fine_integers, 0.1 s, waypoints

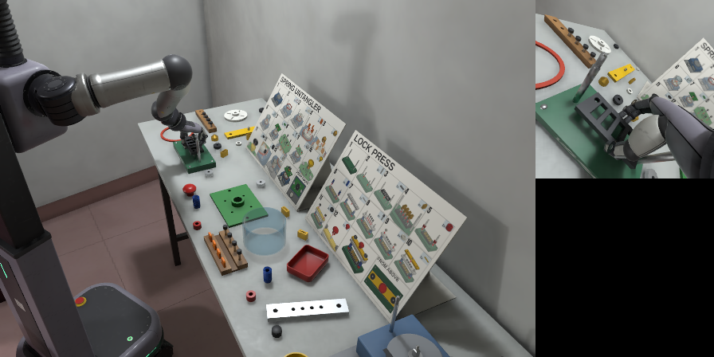R 508 -130 59, 7 11 -99, 90 -44 1, 41, tips 12 12 104, 20 66 105, 5 65 105, -8 36 47. Base. Camera -482 -1196 887, 66 49 -57, 59 -81 -2
50805,-13019,5895,-26089,-16370,-1776,4144,1249,1166,10437,2032,6617,10548,535,6523,10548,-826,3576,4672,0,0,0

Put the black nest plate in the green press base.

50815,-13033,5212,-26105,-16397,-1661,2666,1396,2671,10234,1897,5852,10463,556,5748,10429,-821,3485,4746,-31,19,-1
